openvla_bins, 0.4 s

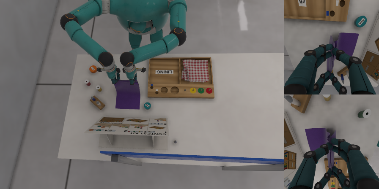R -157 -92 1196, 10 35 93, 5 -94 35, 0, tips 0 -6 147, 12 7 147, -12 7 147. L -52 -90 1183, 9 35 93, -5 94 -35, 0, tips 0 9 146, 12 -5 147, -12 -5 147. Base. Camera 1216, -9 -36 -93

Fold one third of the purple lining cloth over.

128 128 127 128 128 128 0 128 128 128 128 128 128 128 128 128 128 129 128 128 128 128 0 128 128 128 128 128 128 128 128 128 128 128 128
